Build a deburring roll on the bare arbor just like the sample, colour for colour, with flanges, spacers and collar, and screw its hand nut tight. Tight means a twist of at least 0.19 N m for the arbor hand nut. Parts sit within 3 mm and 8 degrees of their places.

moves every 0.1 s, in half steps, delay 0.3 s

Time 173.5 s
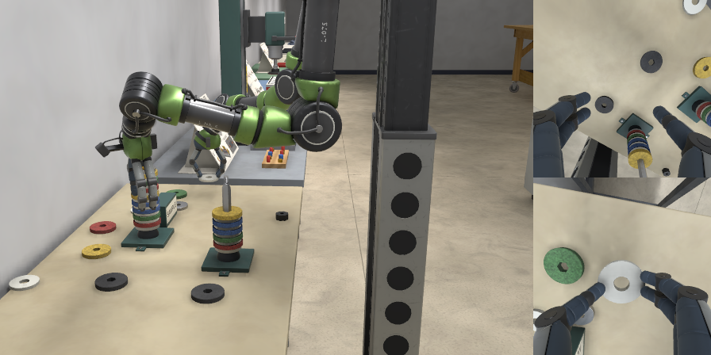C516 R445635715500600500598500518046t500469645i512532647m488532647e519554659 L429596538500600500455500589084t500551646i512450647m488450647e521556533

R482446404498480500500
R484446403498480500500
R488446402498480500500
R492448399498478500500
R493448399498478500500
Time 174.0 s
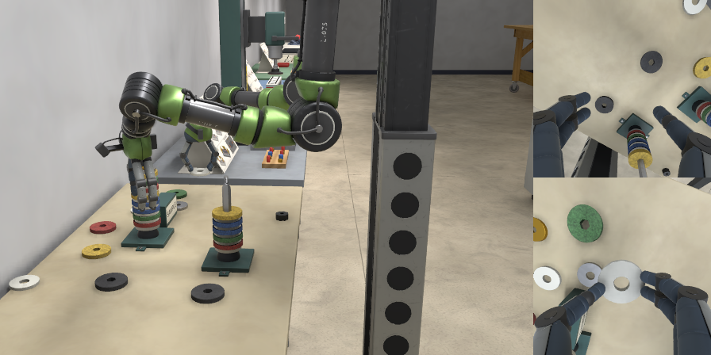C516 R440624696500600501595500531046t500469645i512532647m488532647e525556650 L429596538500600500455500589084t500551646i512450647m488450647e521556533

R495448398498478500500
R498448400500478500500
R501448397500478500500
R503448397498478500500
R508450398498476500500
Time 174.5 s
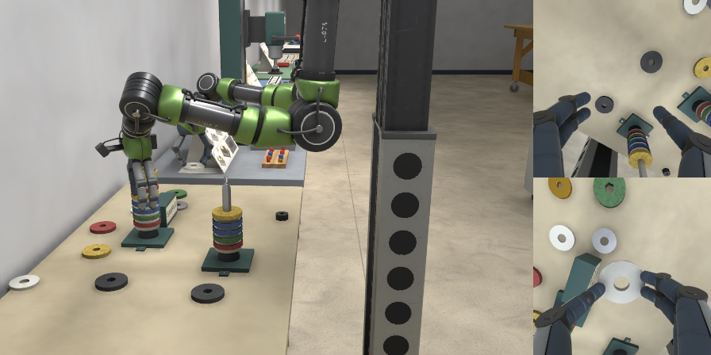C516 R438614676500600500589500545046t500469645i512532647m488532647e530556645 L429596538500600500455500589084t500551646i512450647m488450647e521556533

R512452399498476500500
R514454398498476498500
R518456398498476498500
R522456397498474500500
R526458398498474500500
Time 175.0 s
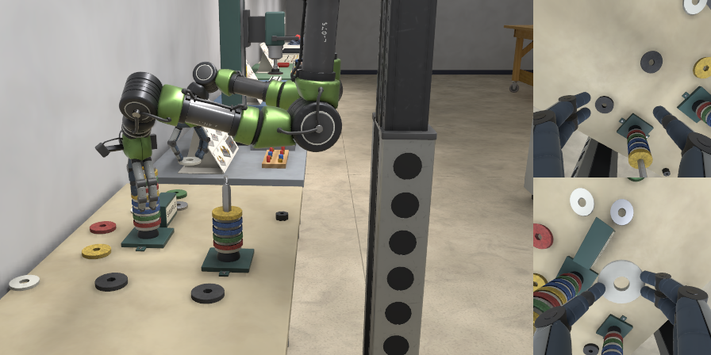C516 R439604655500600501581500559046t500469645i512532647m488532647e536556643 L429596538500600500455500589084t500551646i512450647m488450647e521556533

R530462399498474500500
R534464398500474500500
R536468395498472500500
R540470395498472500500
R544474398498472498500
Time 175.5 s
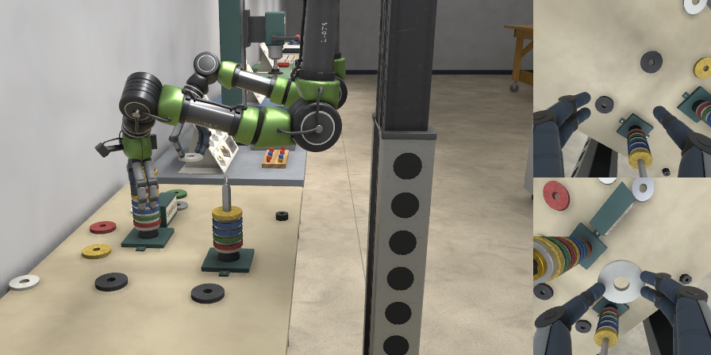C516 R443596634500600500569500572046t500469645i512532647m488532647e540556643 L429596538500600500455500589084t500551646i512450647m488450647e521556533

R549480399498472498500
R553484400498470498500
R555490399498470500500
R559492400498470500500
R560494404498470500500
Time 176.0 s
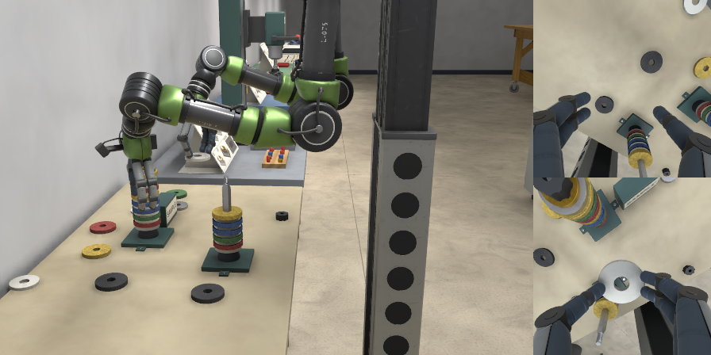C516 R451590613500600500554500584046t500469645i512532647m488532647e542556645 L429596538500600500455500589084t500551646i512450647m488450647e521556533

R562496410500472500500
R560498419500474498500
R555498428498476498500
R548498442498480498500
R541498454498484500500
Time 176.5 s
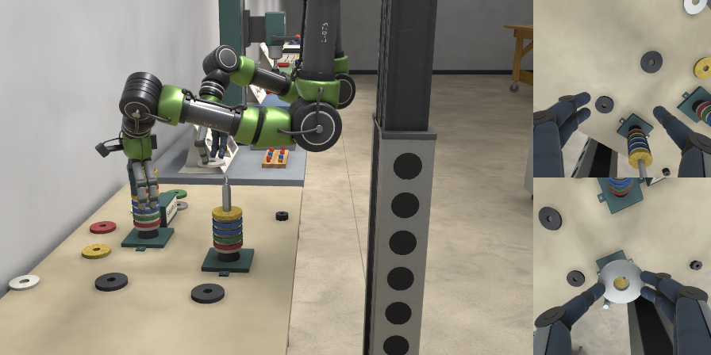C516 R462589594500600501536499593046t500469645i512532647m488532647e543556649 L429596538500600500455500589084t500551646i512450647m488450647e521556533

R530498469498488500500
R520498479
R512500489
hold
hold
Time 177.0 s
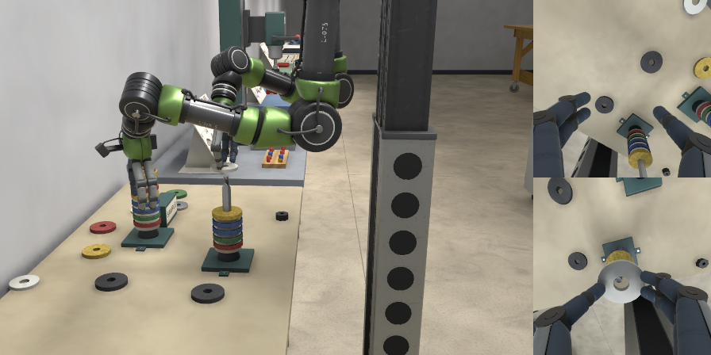C516 R471589583500600500524500597046t500469645i512532647m488532647e542556650 L429596538500600500455500589084t500551646i512450647m488450647e521556533

hold
hold
hold
hold
R503500503
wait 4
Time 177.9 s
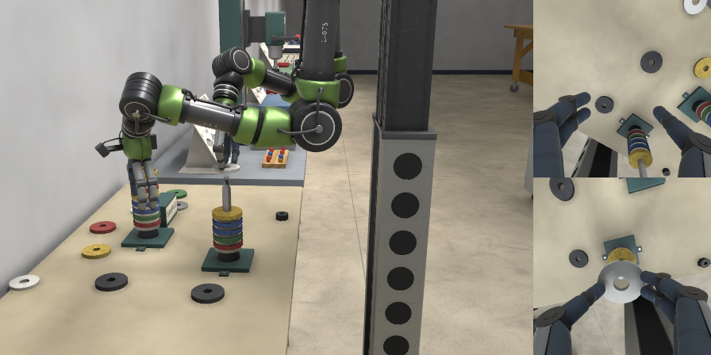C516 R472589582500600500523500597046t500469645i512532647m488532647e542556651 L429596538500600500455500589084t500551646i512450647m488450647e521556533

R502502500
R502506500
R502514500
R502520502
R502524502
R502524502
R502524500
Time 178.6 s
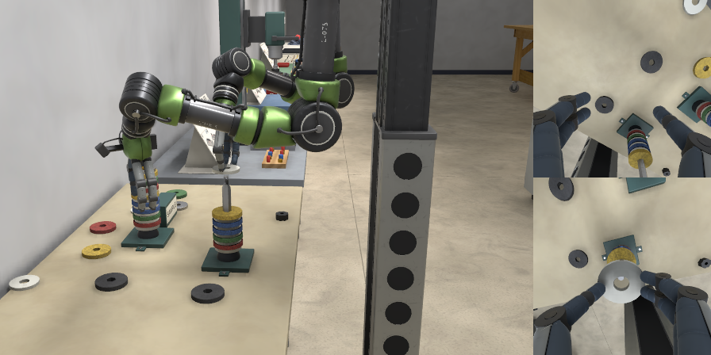C516 R472590582500600499523501597046t500469645i512532647m488532647e542556651 L429596538500600500455500589084t500551646i512450647m488450647e521556533

R502526500
R502526500
R502526500
R502528502
R502528500
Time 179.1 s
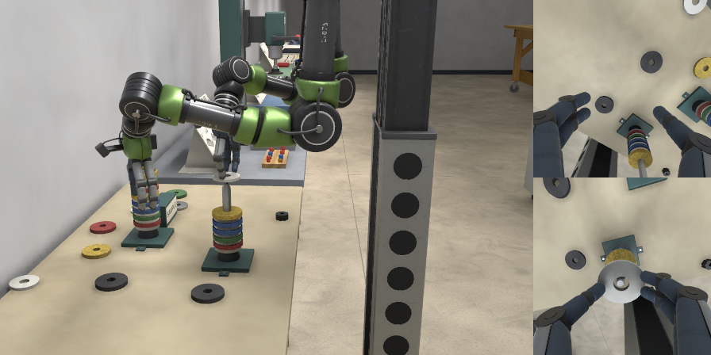C516 R472595583500600500523500597046t500469645i512532647m488532647e543555651 L429596538500600500455500589084t500551646i512450647m488450647e521556533

R502536500
R502544500
R504552501
R502554502
R502548502
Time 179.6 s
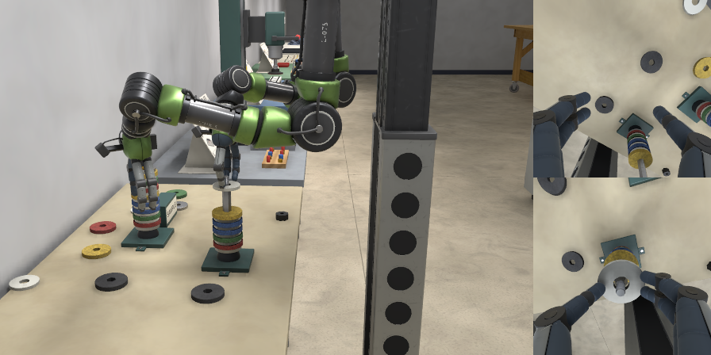C516 R472601582500600500523500597046t500469645i512532647m488532647e544555652 L429596538500600500455500589084t500551646i512450647m488450647e521556533

R502540502
R502528502
R504520501
R502512502
hold
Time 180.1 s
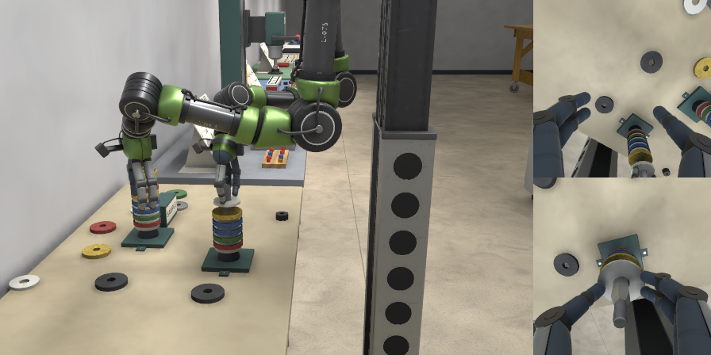C516 R471611582500600500523500597046t500469645i512532647m488532647e544555652 L429596538500600500455500589084t500551646i512450647m488450647e521556533

hold
hold
hold
Rt500509498i500492498m500493498
Rt500498501i500502500m500503500
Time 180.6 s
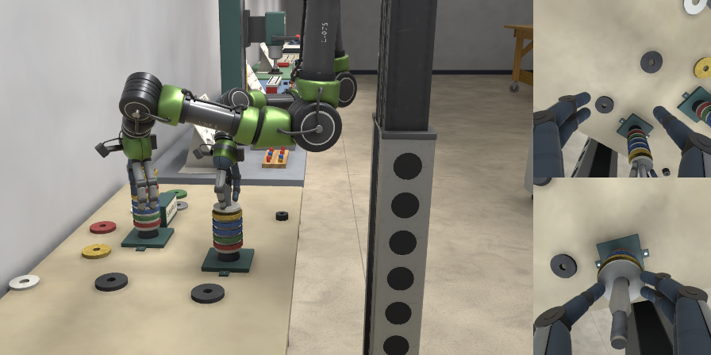C516 R472614582500600499523501597046t500469645i512532647m488532647e544555652 L429596538500600500455500589084t500551646i512450647m488450647e521556533

Rt500485501i500514500m500514500
Rt500480501i500518500m500518500
hold
hold
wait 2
Rm500501500
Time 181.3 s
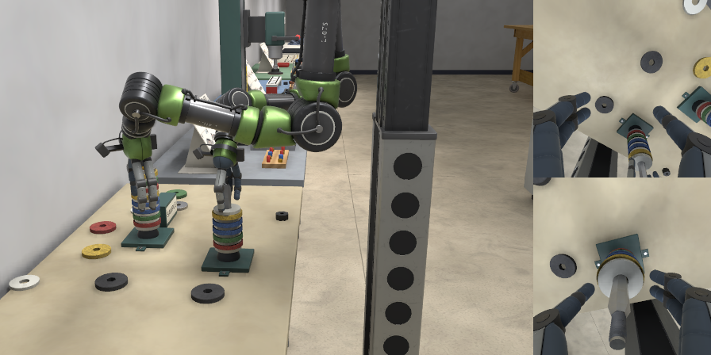C516 R472614583500600500523500597078t500452646i512547647m488547647e544555652 L429596538500600500455500589084t500551646i512450647m488450647e521556533

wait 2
R502490500 L500498500
R502478500 L496498501500498500500t500501500i500499500m500499500
R502458500 L490500502500496500500
R502438502 L484500504500494500500t500503500i500498500m500498500
R501412504 L476502503500492500500t500502500i500498500
R498392511i500501500m500501500 L470502505500488500500t500503500i500497500m500497500
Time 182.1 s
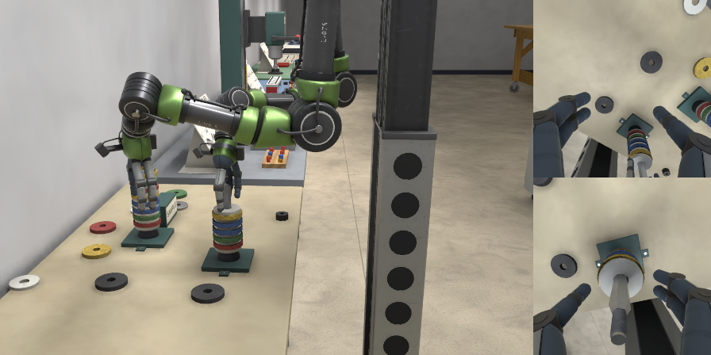C516 R472613582500600499523501597084t500449646i512549647m488550647e544555652 L429596538500600500455500589084t500551646i512450647m488450647e521556533

R491386533502504500500 L462502505500486500500
R485394561502510500500t500498500i500502500m500502500 L458502505500486500500t500503500i500497500m500497500
R478424591502514500500i500502500 L456502506500486500500
R473456615500518500500t500497500i500503500m500503500 L456502506498486500500t500503500i500496500m500497500
R470486628502520500500m500502500 L456502506498484502500i500497500
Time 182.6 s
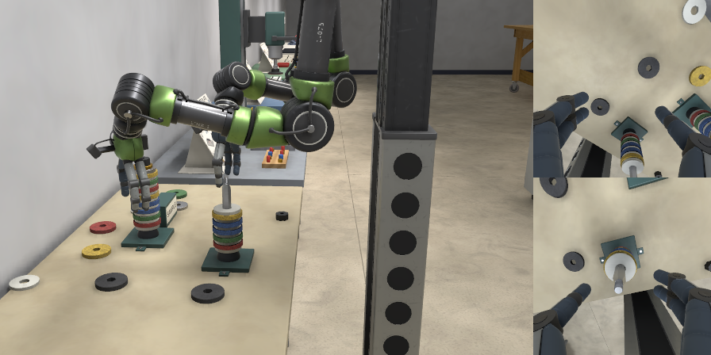C516 R471596584500600499523501597084t500449646i512550647m488550647e544555652 L423597538500600500449500586090t500554646i512447647m488447647e517556533

R467502633502522500500i500502500m500502500 L457502508500484502500t500503500i500496500m500496500
R460510630502522500500 L457502508500484502500
R455512629502524500500t500499500i500501500 L456502506500486500500t500504500i500497500m500496500
R444510625502524500500m500501500 L456502506500486500500t500503500
R438508623502524500500 L454502504500486500500t500503500i500497500m500497500
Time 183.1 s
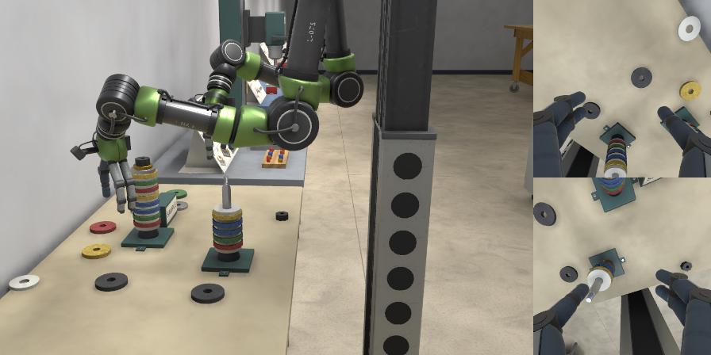C516 R465587606500600499535501594090t500446646i512553647m488553647e550555649 L414598540500600500440500580097t500558646i512443647m488443647e510555532

R429508621502526502500 L454502504500484502500
R425508620502526502500 L454502506500484502500t500503500i500497500m500497500
R420508617502526502500 L459502507500484502500
R417508613502526500500 L459500507498484500500t500503500i500497500m500497500
R411508606502526500500 L458500505498486500500
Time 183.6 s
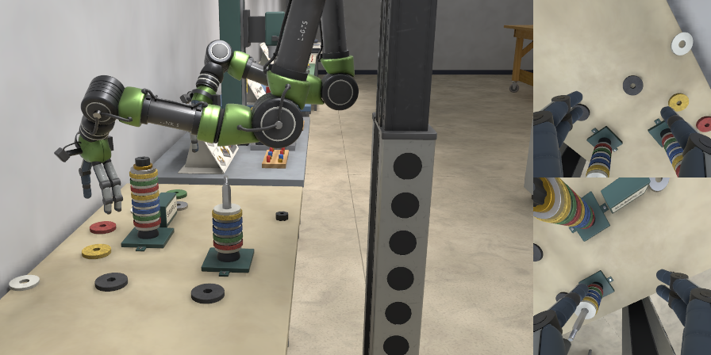C516 R454588630500600499550500587091t500445646i512553647m488554647e546555643 L405598541501600500432500574106t500562646i512439647m488439647e502554532

R403508598502526500500 L456500506500486500500t500503500i500497500m500497500
R393510582502526502500 L456502504500484502500
R384510565500524502500 L456502506500484502500t500503500i500497500m500497500
R375508545500522502500 L456504506500484502500
R371506527500520502500 L456504506500486500500t500503500i500497500m500497500
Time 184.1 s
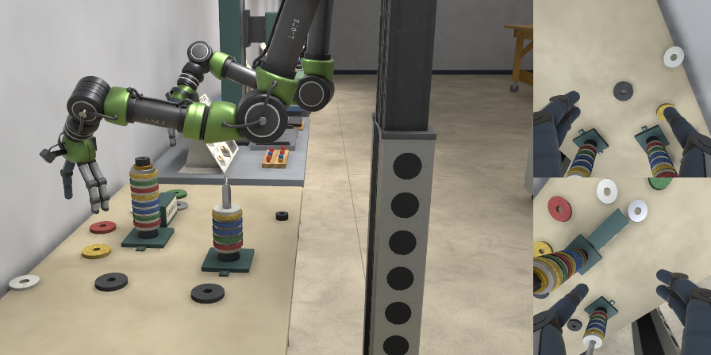C516 R436590653501600499565500576091t500445646i512553647m488554647e528556645 L396599542501600500425501566114t500566646i512436647m488435647e495552533

R366506508502516502500 L456504506500486500500
R364506490502514502500 L456502504500486500500t500503500i500497500m500497500
R368506468502512502500 L456502504500484500500
R374506451500510502500 L456502504500484502500t500502500i500497500m500498500
R389506435 L458500505498484502500
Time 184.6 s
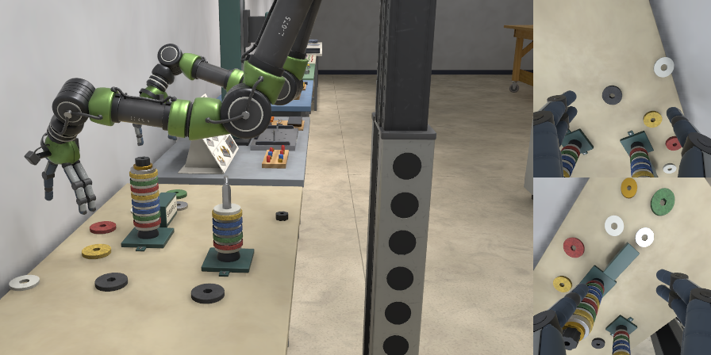C516 R411592662501600499576500565091t500445646i512554647m488554647e506552651 L386600543500600500418500558122t500570646i512431647m488431647e487549533

R403506424 L462500505500486502500t500502500i500498500m500498500
R421504422500502502500 L466500504500488502500
R436502424 L470500505500490500500i500499500
R450500435 L476500503500492500500t500501500
R462500449 L482500502500494500500
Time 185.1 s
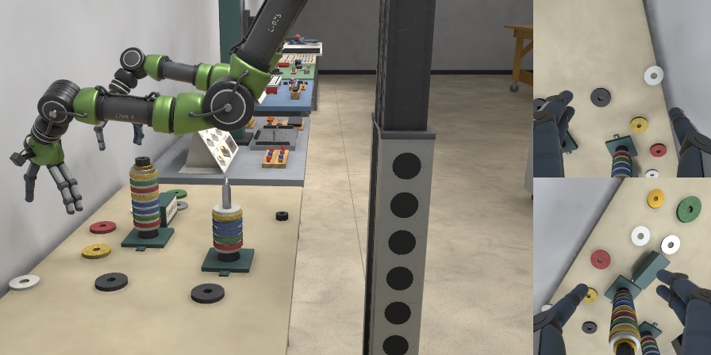C516 R386594653501600500580499561091t500445646i512554647m488554647e485543651 L377601544500600500412500548126t500573645i512427647m488427647e479545534

R475500463 L488500501
R484500475 L492500502500496500500
hold
hold
hold
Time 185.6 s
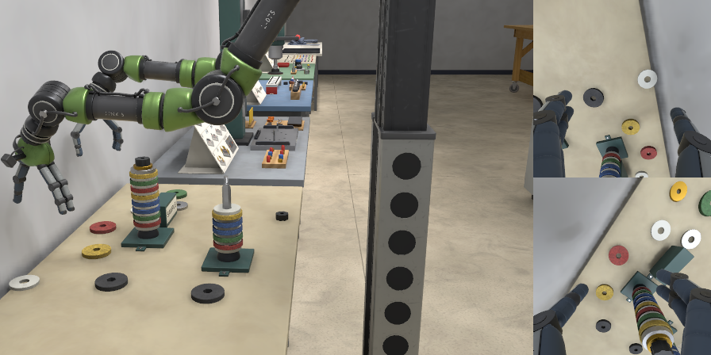C516 R375595641501600500580499560091t500445646i512554647m488554647e476537647 L372601545501600500410500543126t500575645i512426646m488426647e474542535

R502498500
hold
hold
hold
hold
L504496499
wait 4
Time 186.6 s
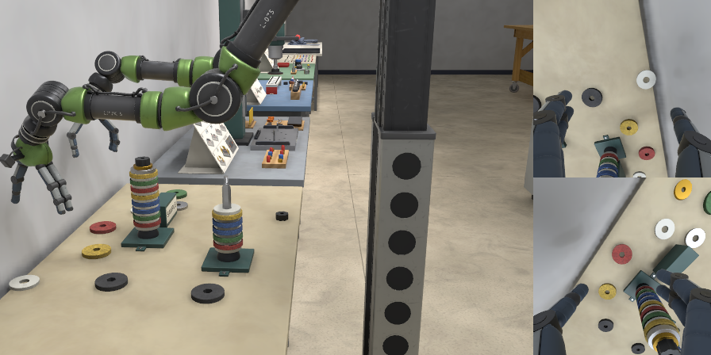C516 R374595639500600500580500560091t500445646i512554647m488554647e475536646 L371601545501600500409500542126t500575645i512426646m488426647e473542535

R502506500e496504501 L502504502e496504501
R502518500e496516501 L502518502e496516501
R502534500e496534501 L502534502e496534501
R502550502e496546501 L502550500e496546501
R502564502e496552501 L502564500e496552501
R502566502e496554501 L502566500e496554501
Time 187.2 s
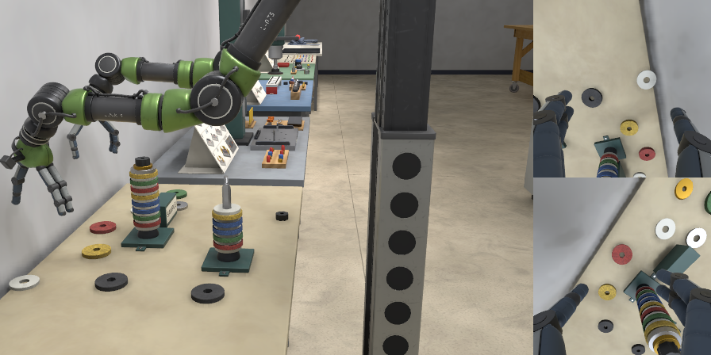C516 R374597639500600500580500560091t500445646i512554647m488554647e475537646 L371603545501600500409500542126t500575645i512426646m488426647e474543535

R502564500e496554501 L502564500e496554501
R502558500e496554501 L502558500e496554501
R504556499e496554501 L502556502e496554501
R504556499e496554501 L502556502e496554501
R504556499e496554501 L502556502e496554501
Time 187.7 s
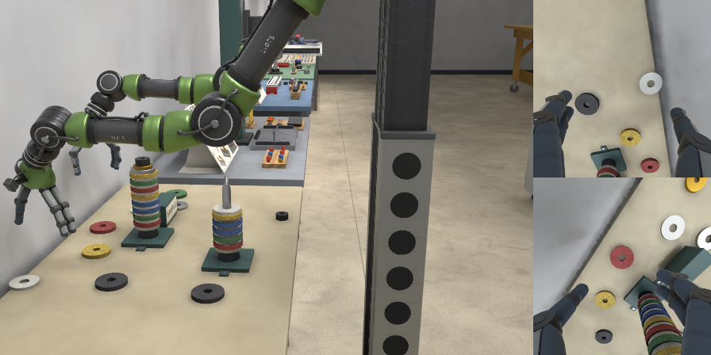C516 R374610639500600500580500560091t500445646i512554647m488554647e474548646 L371616545501600500409500542126t500575645i512426646m488426647e474553535

R502556500e496554501 L502556500e496554501
R502554500e496554501 L502554500e496556501
R502554502e496554501 L502554500e496556501
R502548502e496554501 L502548500e496556501
R502536502e496548501 L502536500e498548500
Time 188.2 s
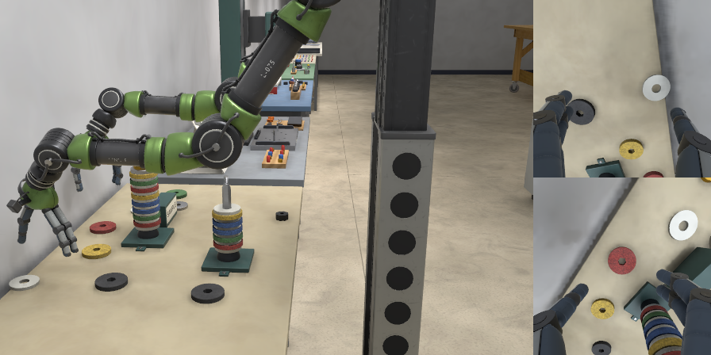C516 R374621639500600500580500560091t500445646i512554647m488554647e475559646 L371627545500600500409500542126t500575645i512426646m488426647e473565535

R502520500
hold
hold
hold
R502506502 L502504502
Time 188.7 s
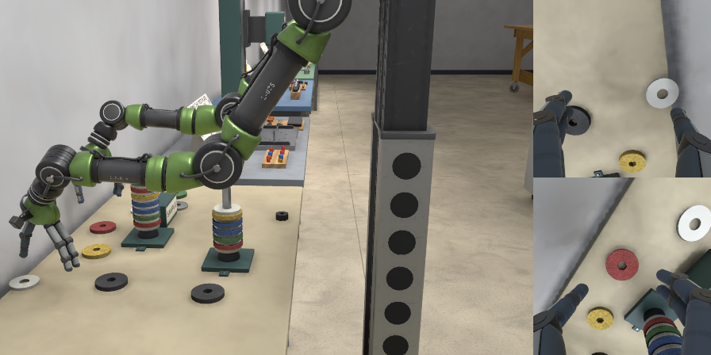C516 R374629639500600500580500560091t500445646i512554647m488554647e475570646 L371635545500600500409500542126t500575645i512426646m488426647e474576535

R502514502 L500510502
R502530502 L498522500
R502544500 L496532501
R502558498 L494542501
R502564498 L494546501
R502564500 L494546501
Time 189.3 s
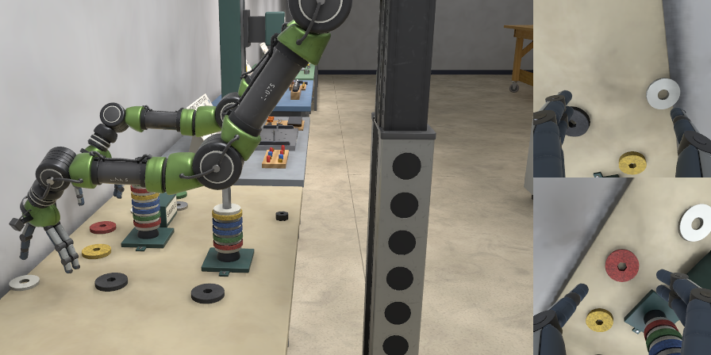C516 R374632639501600500580499560091t500445646i512554647m488554647e474570646 L371637545501600500409500542126t500575645i512426646m488426647e473576535

R502560502 L496542501
R504552501 L498538500
R504546501 L500532500
R504536499 L502526500
R504528499 L502520500
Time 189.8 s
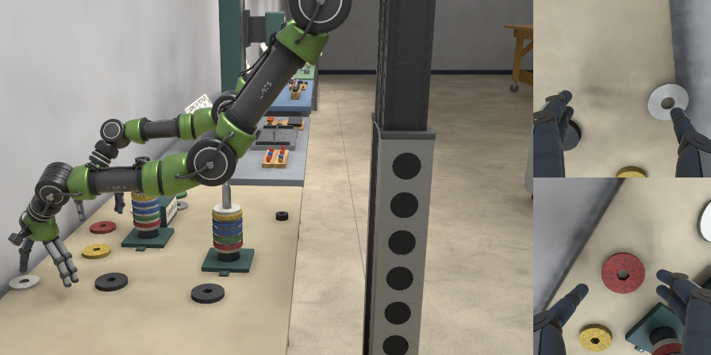C516 R373644639501600500580499560091t500445646i512554647m488554647e472568646 L369646545501600500409501542126t500575645i512426647m488426647e470574535

R504520499 L502514500
R504512499 L502508502
R502506502
hold
hold
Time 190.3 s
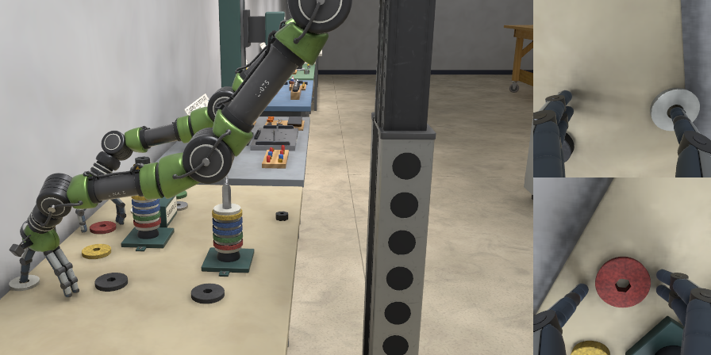C516 R374652639501600500580499560091t500445646i512554647m488554647e469566646 L369652545501600500409500542126t500575645i512426647m488426647e468573535

hold
R504498499t500503500i500496500m500496500 L506500499
Rt500504500i500495500m500495500 L512498499
Ri500495500 L524498499
Rt500504500i500495500m500495500 L534498498
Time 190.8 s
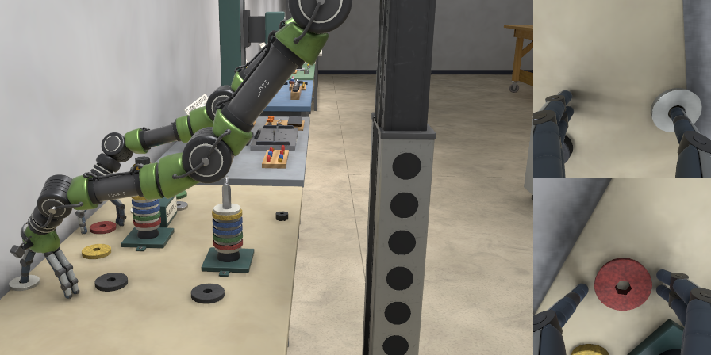C516 R374653639501600500580499560092t500445646i512554647m488554647e468565646 L369652545501600500409500542126t500575645i512426647m488426647e468572535

Rt500504500i500495500m500495500 L544498496
Rt500504500i500495500m500495500 L550498495
Rt500504500i500495500m500495500 L554498494
Rt500505500i500495500m500495500 L556498495
Ri500495500m500495500 L556498495
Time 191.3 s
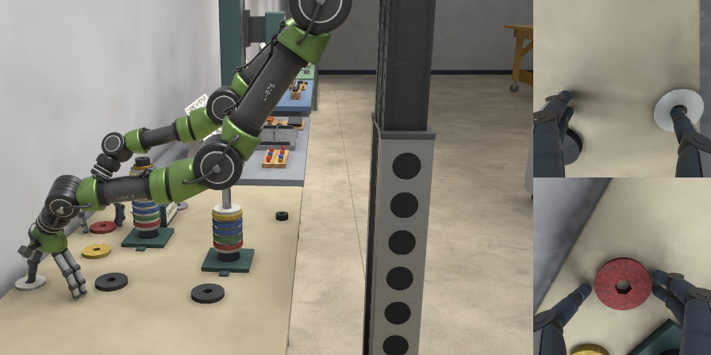C516 R374653639501600500580500560080t500450646i512547646m488547647e469565646 L374652545500600500409500542126t500575645i512426647m488426647e473576535

Rt500505500i500495500m500495500 L556498495
Rt500499500i500499500m500495500 L556498495
Rt500503500i500498500m500498500 L554500496
Rt500507500i500495500m500495500 L549500497
Rt500513499i500492500m500493500 L540500497
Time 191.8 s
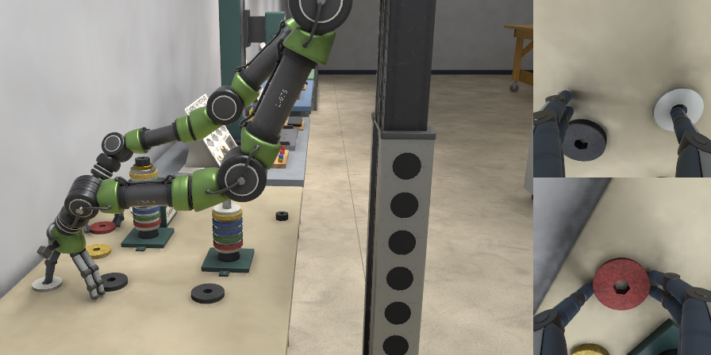C516 R374653639501600500580500560072t500454646i512543646m488543647e469565646 L385652544500600500409500542126t500575645i512426647m488426647e485583534

Ri500491500m500492500 L530498497
Rt500512499i500490499m500490499 L520496498
Ri500489499 L512494499
L504488501
L502480502
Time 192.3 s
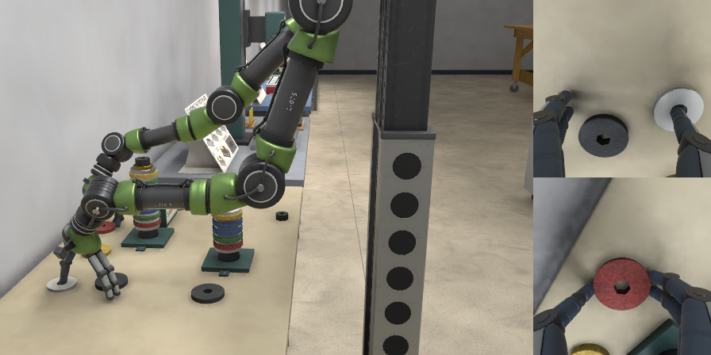C516 R374653639501600500580499560070t500456645i512542647m488542647e468565646 L393652543500600500409500542126t500575645i512426647m488426647e495586534

L500472500
L502472500
L502476500
L502484500
hold
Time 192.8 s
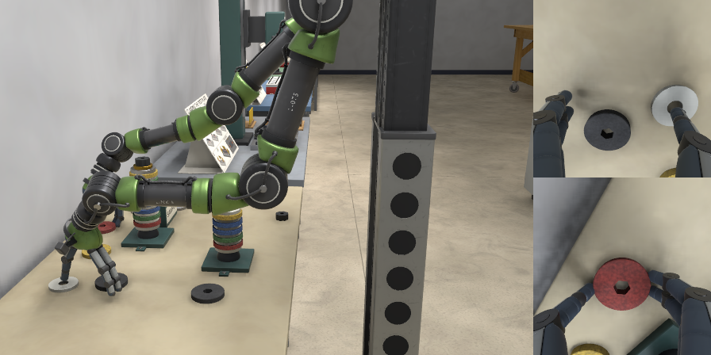C516 R374653639501600500580499560069t500456645i512542646m488542647e468565646 L394649543500600500409500542126t500575645i512426647m488426647e496587534

hold
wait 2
R502494502 L498498502500502500500t500497501i500502501m500502500
R502486502 L493496506500504502500t500493503i500505502m500505502
R502474500 L482494510500510502500t500495500i500505500m500504500
R502460500 L470492513500514500500t500493499i500508499m500507499
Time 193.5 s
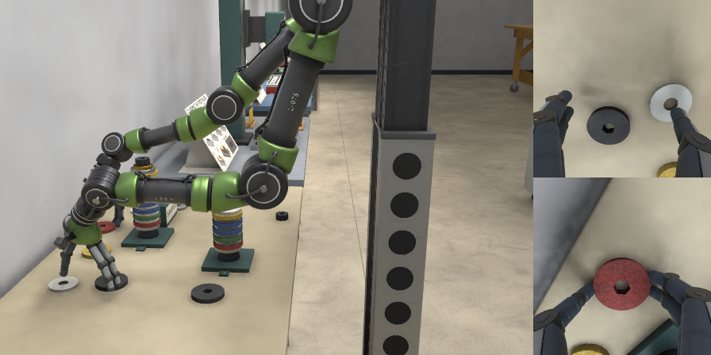C516 R374653639501600500580499560069t500456645i512542646m488542647e468565646 L394647543501600500409500542126t500575645i512426647m488426647e496587534

R504444501 L461490517498520500500t500492499i500509499m500509499
R507432505 L453490521500522500500t500499500i500500499m500500499
R514418515 L450492524500524500500t500494501i500504501m500504501
R521410528500502500500 L448494524500524500500t500495500i500506500m500506500
R533408546 L452500523500522502500t500491499i500511500m500511500
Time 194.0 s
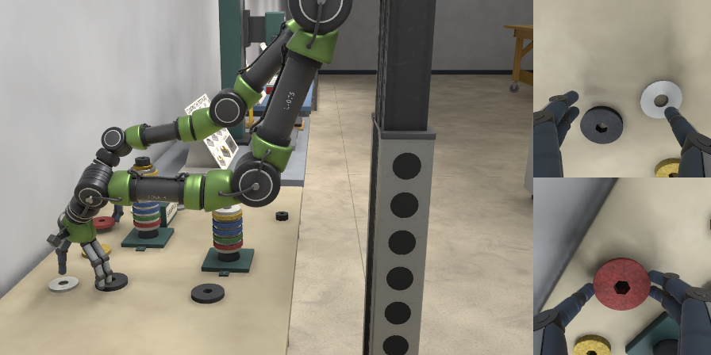C516 R374648639500600500580500560069t500456645i512542646m488542647e471568646 L390646545500600500413500549113t500566646i512436647m488436647e491585534

R544410560500502500500 L455506520500520502500t500492499i500510499m500509499
R553412572500504500500 L467516516500516502500t500491499i500510499m500510499
R558416577 L478522511t500499500i500501500m500501500
R562420576 L487524507500506500500t500494500i500505500m500504500
R569422570 L495522503t500499500i500501500m500501500
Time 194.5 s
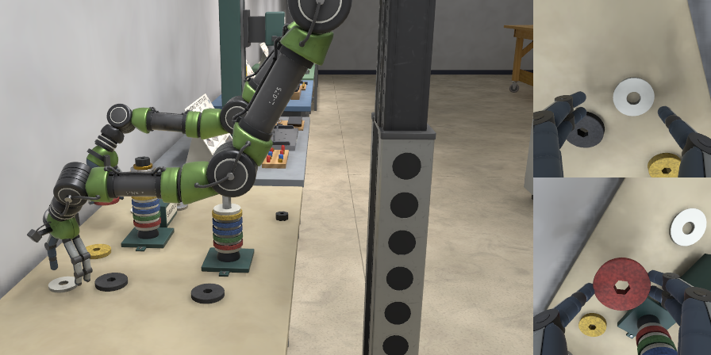C516 R378631645500600500580500559069t500456645i512542646m488542647e479574648 L379646549500600500421500562094t500557646i512446647m488445647e479580535

R580424556 L500518500t500495500i500505500m500505500
R593430540 L502512500t500498500i500502500m500503500
R604436524500498498500 Lt500497500i500503500
R609442512500496498500 Lt500492500i500507500m500506500
R614444505500494498500 Lt500498500i500502500m500502500
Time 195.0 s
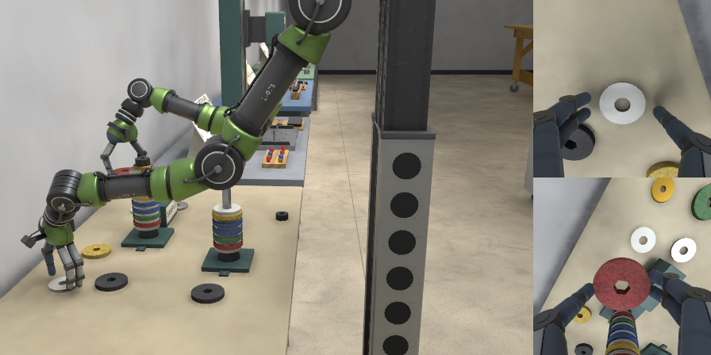C516 R390614660499600500581501558069t500456645i512542646m488542647e488579653 L376650551500600500425501566083t500551646i512451646m488451647e474576536

R615446501500492498500 Lt500501500i500498500m500499500
R616448494500492498500
R614452488500492498500 Lm500498500
R610458469500490498500 Li500499500
R603464448500486498500
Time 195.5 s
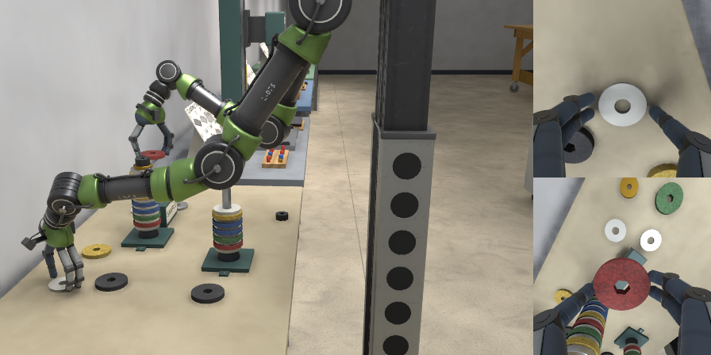C516 R412602663499600500580501560069t500456645i512542646m488542647e501585653 L376651551500600500425500566074t500546646i512455647m488455647e474576536

R594474425500482498500
R584480411500478498500
R580486400500478498500
R577488398500478498500
R575490399500478498500
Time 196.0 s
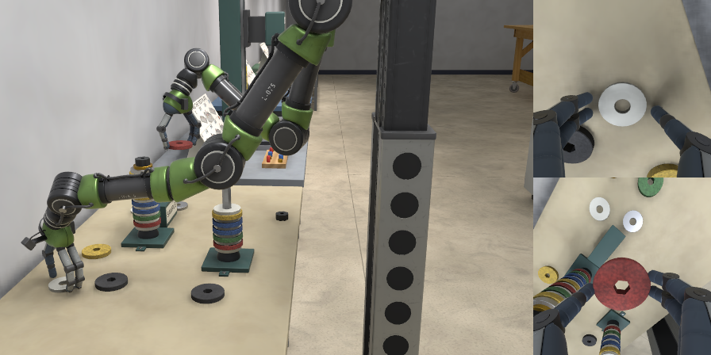C516 R433594656499600500575501566069t500456645i512542646m488542646e514589649 L376651551500600500425500566078t500548646i512453646m488453647e474576536

R575488399500478498500
R573490397498478500500
R571490396498478500500
R566492393498478500500
R559494390498480498500
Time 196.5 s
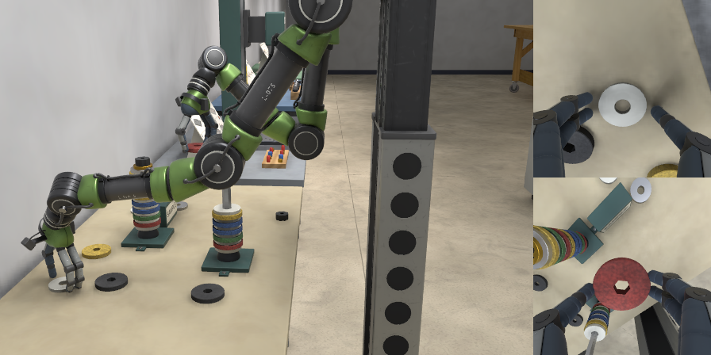C516 R448592636500600501564500577069t500456645i512542646m488542646e526591644 L376651551500600500425500566078t500548646i512453646m488453647e474576536

R552496386498482498500
R547500383498484498500
R543502382498484500500
R539502382498484500500
R535502392498486500500
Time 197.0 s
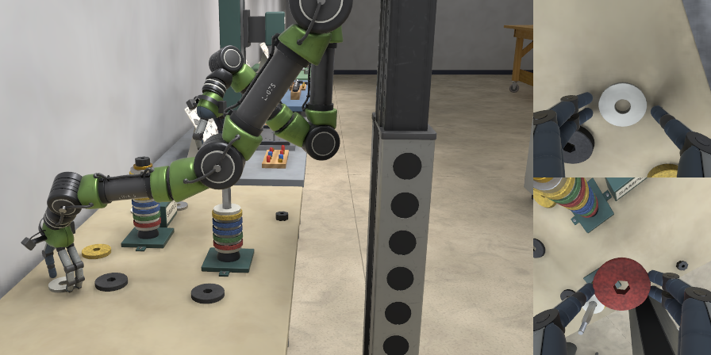C516 R461590615500600501552500585069t500456645i512542646m488542646e534591644 L376651551500600500425500566078t500548646i512453646m488453647e474576536

R531502403498486500500
R527502420
R522500435498492500500
R517500455498494498500
R512500471
